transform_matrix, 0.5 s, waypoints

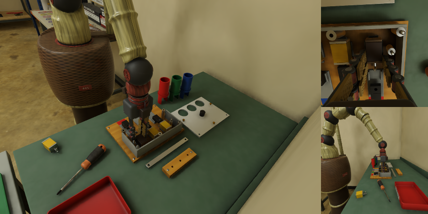R 595 154 45, 0 0 -100, 29 -96 0, 29. Base. Camera 1033 9 581, -68 36 -64, 40 91 9
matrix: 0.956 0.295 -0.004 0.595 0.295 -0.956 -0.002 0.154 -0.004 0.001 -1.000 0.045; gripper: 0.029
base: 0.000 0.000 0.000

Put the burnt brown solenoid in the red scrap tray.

matrix: 0.967 0.255 -0.002 0.603 0.255 -0.967 -0.002 0.147 -0.003 0.002 -1.000 0.109; gripper: 0.020
